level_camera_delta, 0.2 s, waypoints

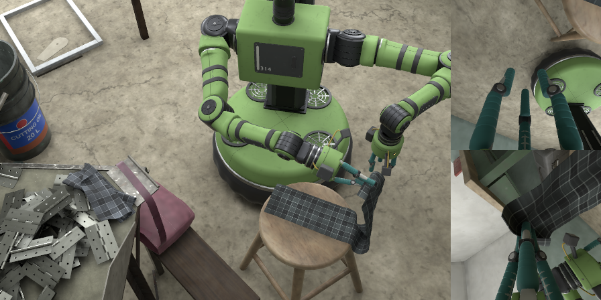R 294 1161 714, 88 19 -44, -17 98 9, 4. L 380 1335 882, 0 100 0, -96 0 -29, 41. Camera 1872, -6 81 58, 100 7 0

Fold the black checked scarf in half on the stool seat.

R456544523500499498496 L500500500
